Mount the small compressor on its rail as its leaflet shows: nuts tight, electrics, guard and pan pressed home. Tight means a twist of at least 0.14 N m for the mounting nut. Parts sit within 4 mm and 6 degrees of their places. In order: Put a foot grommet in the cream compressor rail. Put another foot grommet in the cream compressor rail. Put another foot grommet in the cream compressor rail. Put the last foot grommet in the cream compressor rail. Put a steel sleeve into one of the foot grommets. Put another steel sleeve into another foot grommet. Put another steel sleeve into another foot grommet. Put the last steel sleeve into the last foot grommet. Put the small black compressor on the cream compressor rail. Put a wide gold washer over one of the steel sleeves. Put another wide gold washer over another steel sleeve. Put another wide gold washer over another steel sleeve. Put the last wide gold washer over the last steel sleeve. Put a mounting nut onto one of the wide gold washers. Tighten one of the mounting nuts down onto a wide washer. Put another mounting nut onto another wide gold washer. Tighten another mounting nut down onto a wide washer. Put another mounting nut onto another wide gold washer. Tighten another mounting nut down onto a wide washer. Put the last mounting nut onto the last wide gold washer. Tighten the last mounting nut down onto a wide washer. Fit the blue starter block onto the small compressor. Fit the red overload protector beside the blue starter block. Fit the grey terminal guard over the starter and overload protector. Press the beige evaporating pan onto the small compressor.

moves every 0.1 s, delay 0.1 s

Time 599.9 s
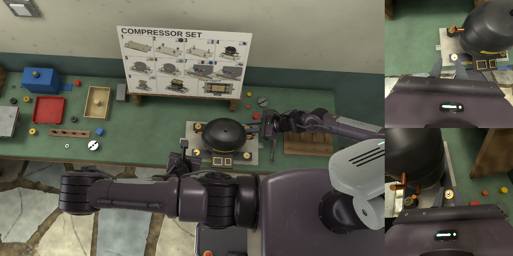C571 R553816360426566510513500599020e655726315 L496799329513582556597499478032e438684276

R501499497500481500500
R501499497500482500500
R501499498500482500500
R501500498500481499500
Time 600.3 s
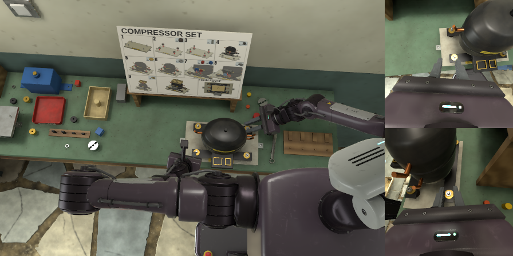C571 R553816359426566489485500599020e648722323 L496799329513582556597499478032e438684276

R501500498500481499500
R501499498500482500500
R501499498500482500500
R501499498501482500500
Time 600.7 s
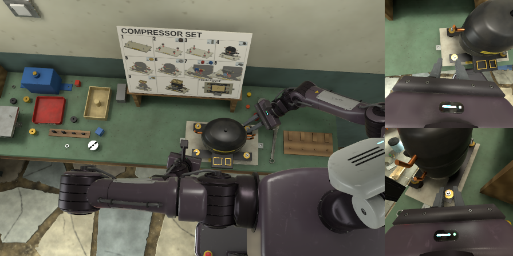C571 R553816359434566466454500589020e629716330 L496799329513582556597499478032e438684276

R501499498501484500500
R501498498500488500500
R501498498500493500500
hold
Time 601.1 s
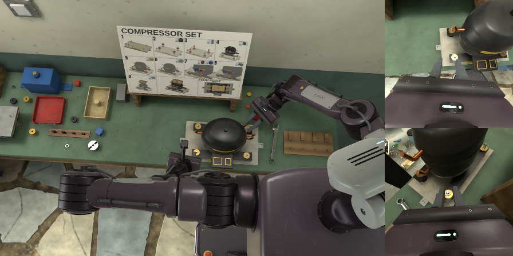C571 R553816359441566454438499579020e616716330 L496799329513582556597499478032e438684276

hold
R502499498500501500479
R501499498
hold
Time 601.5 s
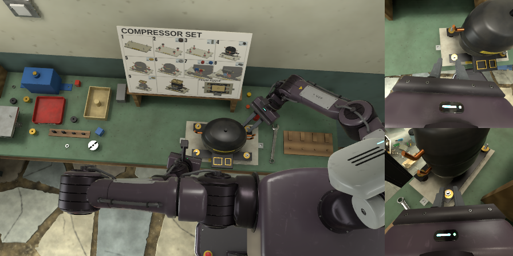C571 R553816359441566454438500579016e616716330 L496799329513582556597499478032e438684276

hold
hold
hold
R499499500501501500500
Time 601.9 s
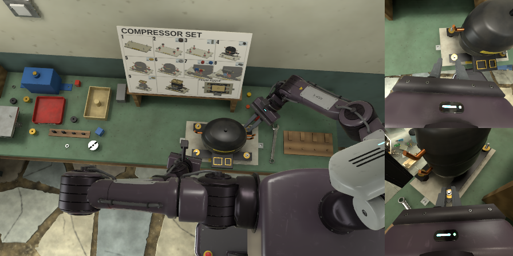C571 R554816358441566454438500579011e616716330 L496799329513582556597499478032e438684276

R499499500501505500500
R499499501501510500500
R499499501500515501500
R499499501500518501500
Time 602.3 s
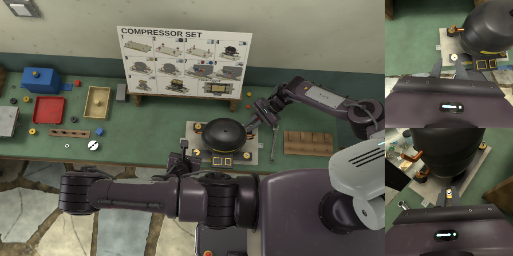C571 R554816359436567463450500587011e626716331 L496799329513582556597499478032e438684276

R499499501501519501500
R499499501501519501500
R499499501500518501500
R499499501500518501500
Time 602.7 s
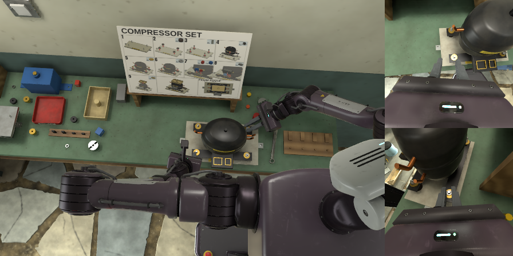C571 R553816359428567483476500597011e643720326 L496799329513582556597499478032e438684276

R499499501500519501500
R500498501500519501500
R500498502500518501500
R500498502500518501500
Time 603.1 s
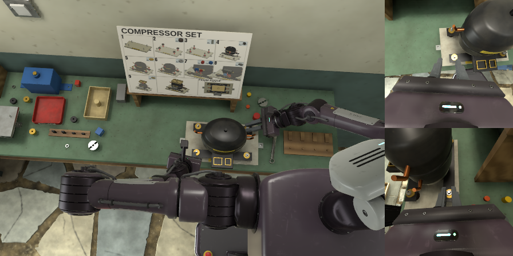C571 R553816359426567504505500600011e653725318 L496799329513582556597499478032e438684276

R500498502500518501500
R500498502501518501500
R500498502501516501500
R500498501500512501500
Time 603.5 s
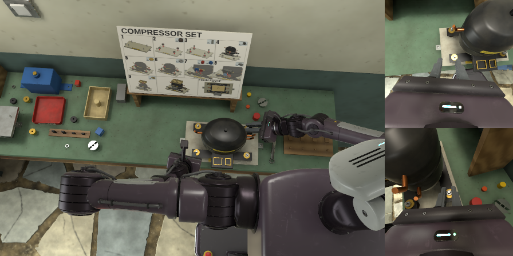C571 R553816360429567524532500595011e658729311 L496799329513582556597499478032e438684276

R500498501500507501500
hold
hold
R500498501501499500514
R500498501501499500509
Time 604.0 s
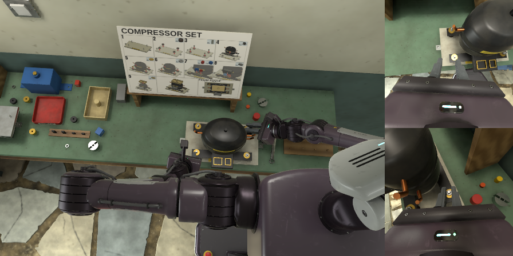C571 R553816360431567528538500593011e658730309 L496799329513582556597499478032e438684276

hold
hold
hold
hold
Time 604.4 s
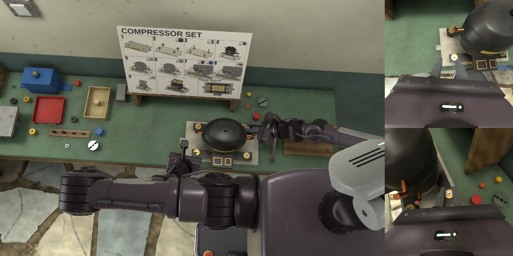C571 R553816361431566528537499593020e658730310 L496799329513582556597499478032e438684276

hold
R500500497500495500500
R500499497500489500500
R501499498500485500500
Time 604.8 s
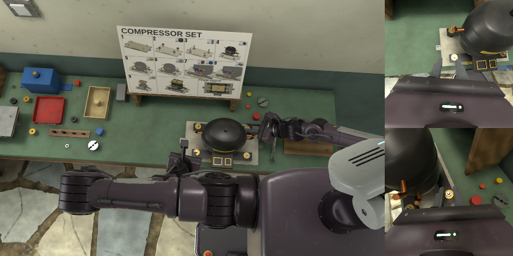C571 R553816360429566524532499595020e658729312 L496799329513582556597499478032e438684276

R501500498500483500500
R500499499500482500500
R501499499500481500500
R501499498500481500500
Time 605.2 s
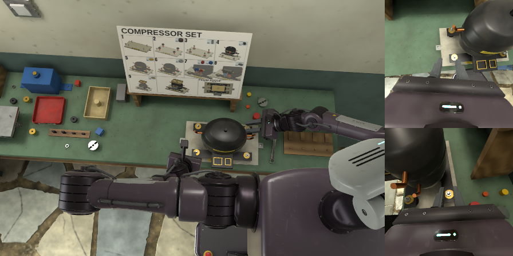C571 R553816360425566505506499600020e652724319 L496799329513582556597499478032e438684276

R501499497500482500500
R501499497500482500500
R501500498500482500500
R501500498500481500500
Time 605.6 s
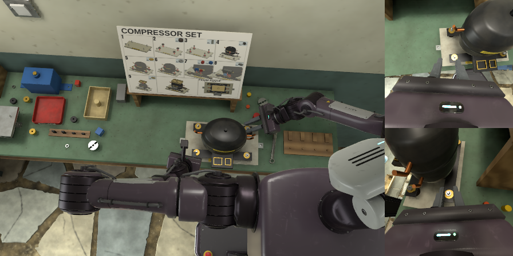C571 R553816359427566484478499597020e642720326 L496799329513582556597499478032e438684276

R501499498500481500500
R501499498500482499500
R501499498500483499500e457491507
R501499498500485500500e461495502
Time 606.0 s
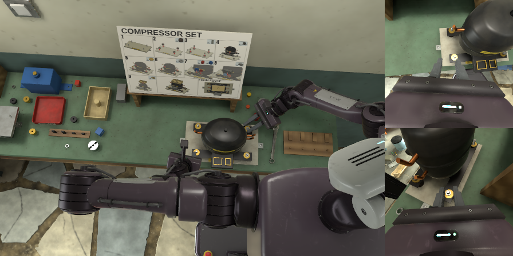C571 R553816359434567466454499589020e629717330 L496799329513582556597499478032e438684276

R502498499501487500500e467501498
Re479503497
R501499498500498500500
hold
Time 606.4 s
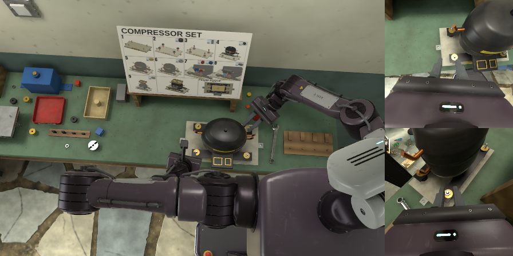C571 R553816359441567455438499579020e616716330 L496799329513582556597499478032e438684276

hold
R501500497
R501501495
hold
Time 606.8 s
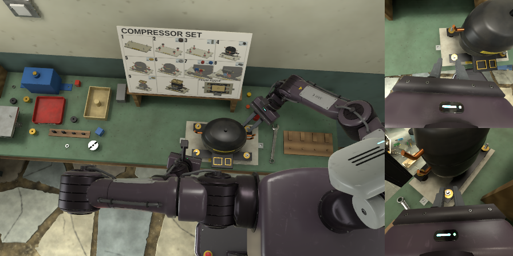C571 R553816359441567454438499578020e616716330 L496799329513582556597499478032e438684276

hold
hold
R501499498
R502499497500500500479
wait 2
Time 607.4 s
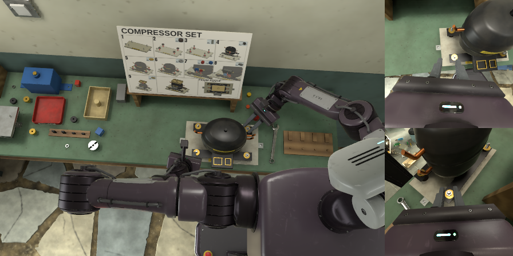C571 R553817358441567454438499578020e617716330 L496799329513582556597499478032e438684276

hold
hold
R501499498
R501499498500501500500
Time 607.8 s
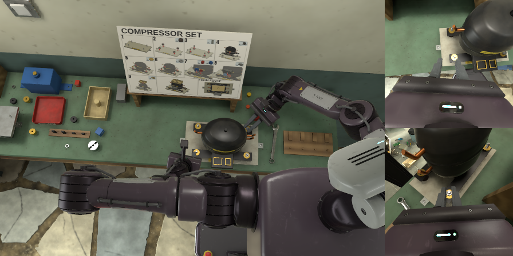C571 R553817358441567454438499578012e617716330 L496799329513582556597499478032e438684276

R501500498500505500500
R501500498500510500500
R501500498500515500500
R501500498500517500500
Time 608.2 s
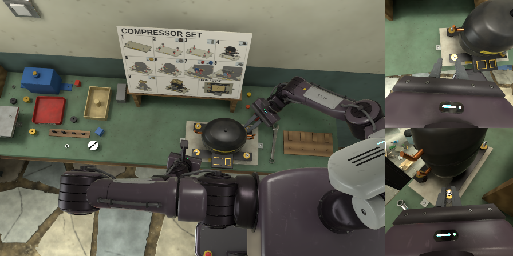C571 R553817358436567461447499585012e627716331 L496799329513582556597499478032e438684276

R501499498500518500500
R501499498500518500500
R501499498500518501500
R501499498500518501500
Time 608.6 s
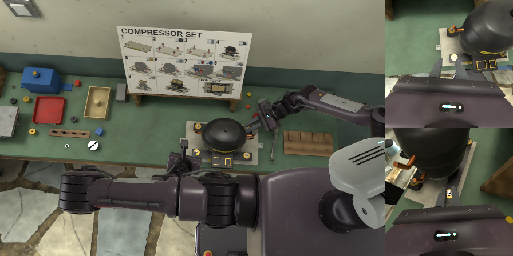C571 R553817359428567481473499596012e643720326 L496799329513582556597499478032e438684276

R501499498499518501500
R502499498499518501500
R502499498500518501500
R502499498500518500500
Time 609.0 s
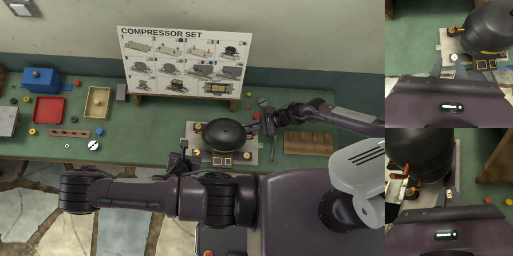C571 R553817359425567502502499600012e653724318 L496799329513582556597499478032e438684276

R502499498499518500500
R502499498499517501500
R502499498499515501500
R502499497500512501500
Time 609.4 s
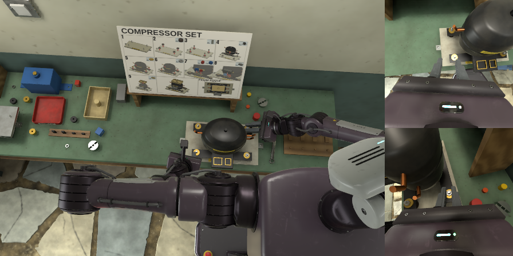C571 R553817360429566522529499596012e658729311 L496799329513582556597499478032e438684276

R502499497500507500500
hold
hold
R502499496499499500515
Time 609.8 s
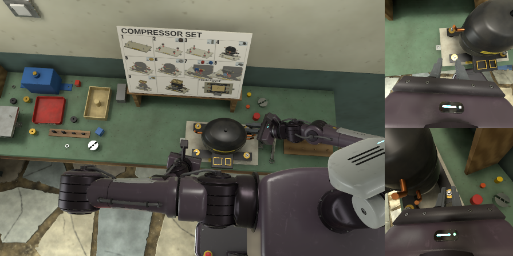C571 R553817360431566529538499593012e658730310 L496799329513582556597499478032e438684276

R502499496499499500509
R502499496500500500500
hold
R501499498500499500500
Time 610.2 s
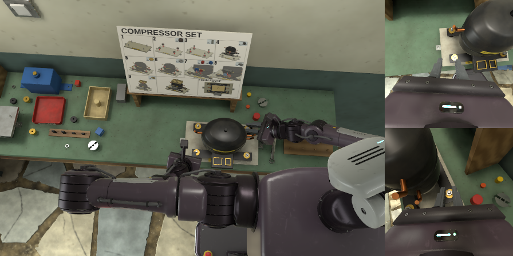C571 R553817360431566528538499593023e658730310 L496799329513582556597499478032e438684276

R500500499500494500500
R500500500500489500500
R500499499500486500500
R500499498500483500500
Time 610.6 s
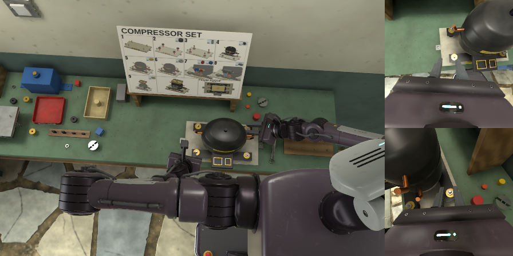C571 R553817359428566520527499596021e657727313 L496799329513582556597499478032e438684276

R501499498500481500500
R501499498500481500500
R500499498500482500500
R501499498500482500500
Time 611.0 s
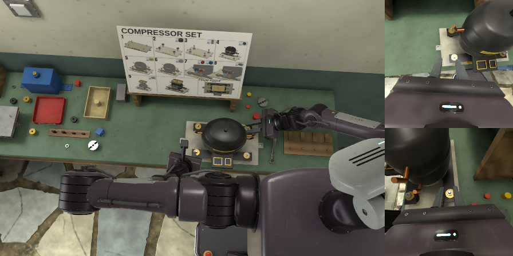C571 R553817359425566502502499600021e652724319 L496799329513582556597499478032e438684276

R501499498500481500500
R501500498500481500500
R501500497500482499500
R501499497500482499500
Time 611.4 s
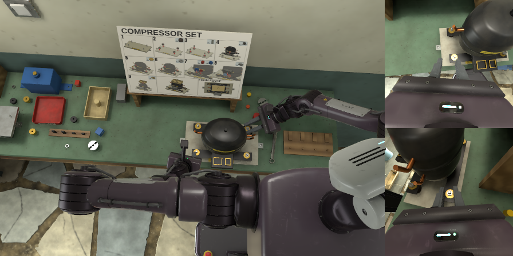C571 R553817358428566481473499596021e642719326 L496799329513582556597499478032e438684276

R501498498500482500500
R501499498500482500500
R502499498500484500500
R501498499500488500500
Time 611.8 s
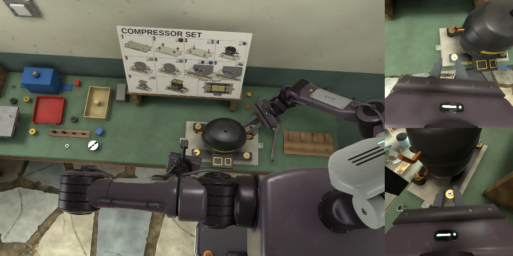C571 R553817358437566459445500584021e621716331 L496799329513582556597499478032e438684276

R501499499501494500500
R501499498501498500500
hold
R502499498500500500479
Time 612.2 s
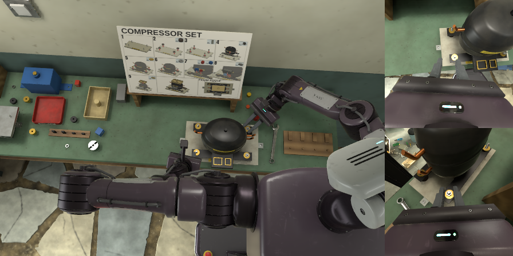C571 R553817358441567455438499579021e617716330 L496799329513582556597499478032e438684276

hold
hold
R500499498
hold
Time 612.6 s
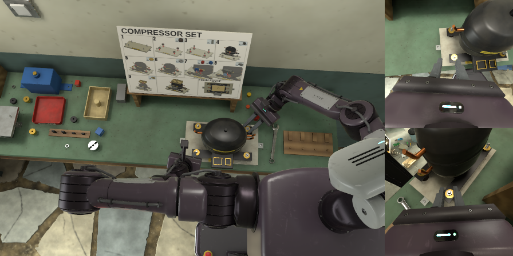C571 R554817358441567454438499579021e617716330 L496799329513582556597499478032e438684276

hold
hold
hold
R502499498500501500500
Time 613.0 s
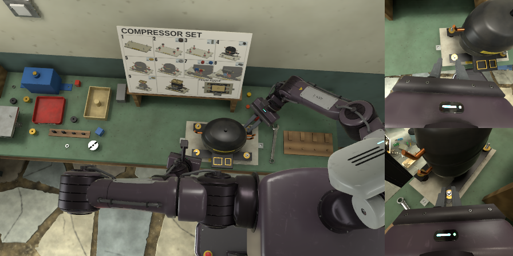C571 R553817358441567454438499579012e617716330 L496799329513582556597499478032e438684276

R502499498500505500500
R502499498500510500500e525498503
R501499498500514500500e534499501
R501499498499517500500
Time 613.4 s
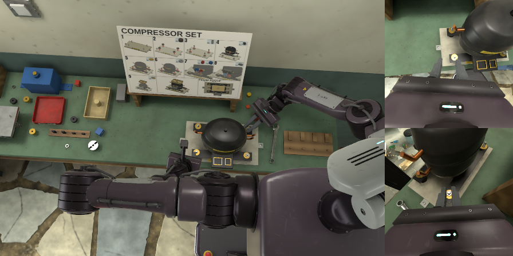C571 R553817358436567461447499585012e627715331 L496799329513582556597499478032e438684276

R501499498499518500500
R501499498500518500500
R501499498500518500500
R501499498499518501500
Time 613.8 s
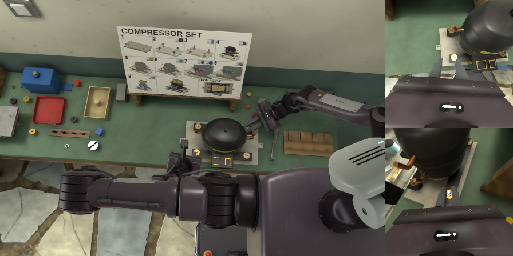C571 R553817359428567481473499596012e643718327 L496799329513582556597499478032e438684276

R502499498499519501500
R502499498500519501500
R502499498499518501500
R502499498499518500500
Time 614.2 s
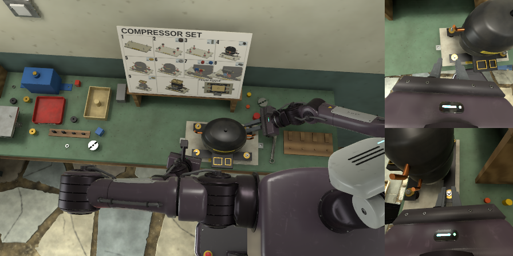C571 R553817359425566502502499600012e653723319 L496799329513582556597499478032e438684276

R502499498499518500500
R502499498499517501500
R502499497499515501500e507512484
R502499497499512500500
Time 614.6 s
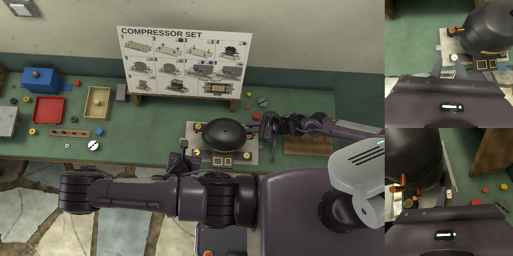C571 R553817360429566522529499596012e657728312 L496799329513582556597499478032e438684276

R502499497500507500500
hold
hold
R502499496499499500515
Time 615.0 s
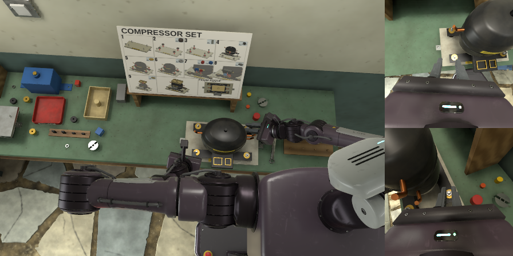C571 R553817360431566529538499593012e658729310 L496799329513582556597499478032e438684276

R502499496499500500509
R502499496500500500500
hold
hold
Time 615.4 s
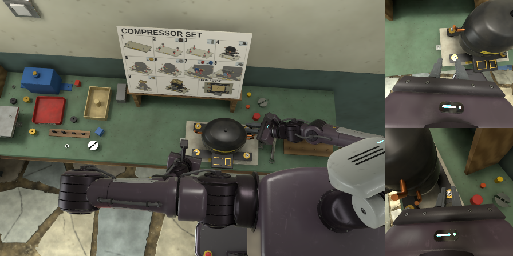C571 R553817360431567528537499593019e658729310 L496799329513582556597499478032e438684276

hold
R501499500500499501500
R500499500500495501500
R500499499500490500500
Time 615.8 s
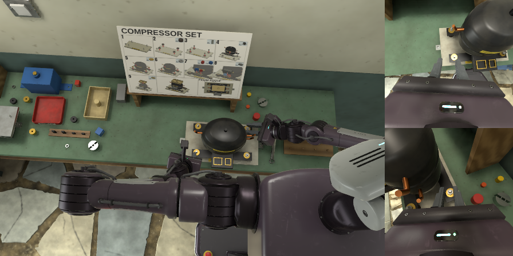C571 R553817359430566527536500593021e658729311 L496799329513582556597499478032e438684276

R500499499500485500500
R501499498500482500500
R501499498500482500500
R501499498500482500500
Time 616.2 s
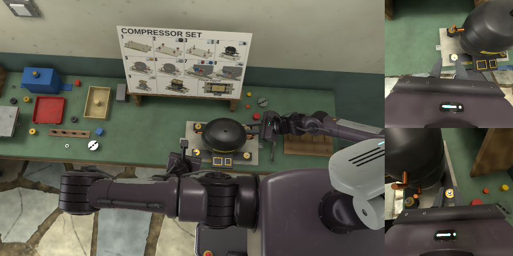C571 R553817359426566510513500599021e654725317 L496799329513582556597499478032e438684276

R500499498500481500500
R501499498500481499500
R501499498500482499500
R501500498500482500500
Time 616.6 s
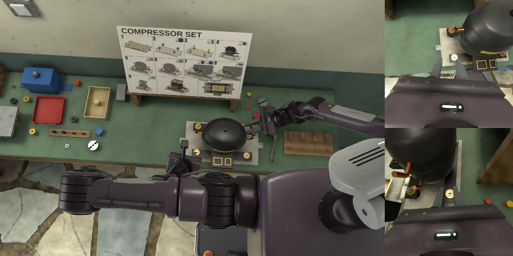C571 R553817359426567491488499599021e648721323 L496799329513582556597499478032e438684276

R501500497500481500500
R501499497500481500500
R501499498500482500500
R501499498501483500500
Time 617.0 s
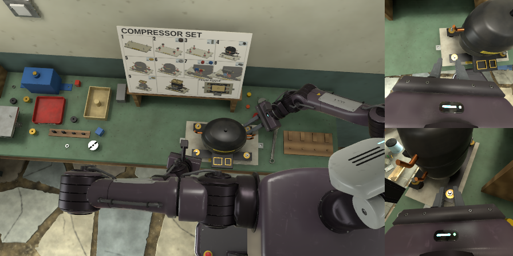C571 R553817358432566468457500590021e630716330 L496799329513582556597499478032e438684276

R501499498501485500500
R502499499500488500500
R501498499500493500500
hold
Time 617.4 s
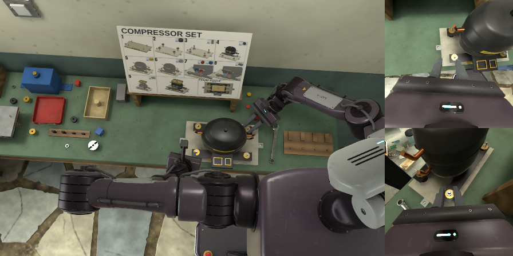C571 R553817358440566455439499579021e617716330 L496799329513582556597499478032e438684276

R502499498
R502500498500500500479
hold
hold
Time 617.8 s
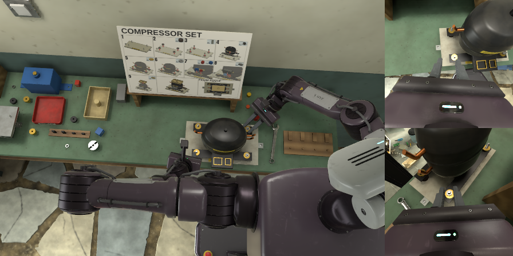C571 R554817358441567454438499579021e617716330 L496799329513582556597499478032e438684276

hold
R501499497500501500500
R501499497500505500500
R501499498500510500500
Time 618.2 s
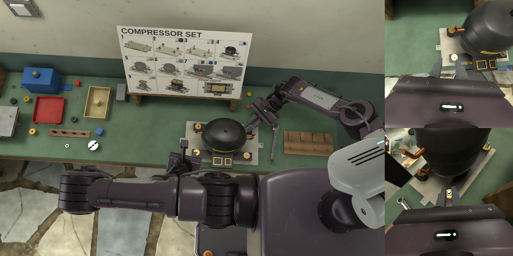C571 R553817358440567455440499580012e620716331 L496799329513582556597499478032e438684276

R500499498500514500500
R500499498500517500500
R500499498500518500500e538504494
R501499498500518501500e534505491
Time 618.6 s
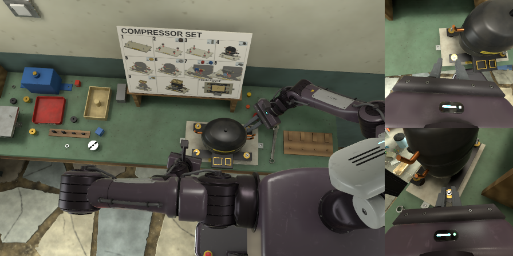C571 R553817359432567471460499592012e636717329 L496799329513582556597499478032e438684276

R501498498500518501500e530508487
R500498498499518500500
R501498498499518501500
R501498498500518501500
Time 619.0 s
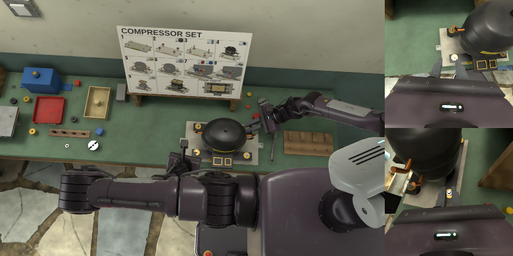C571 R553817359426567491487499599012e648721323 L496799329513582556597499478032e438684276

R501498498500518501500
R501498498500518501500
R501498498499518501500
R501498498499517501500
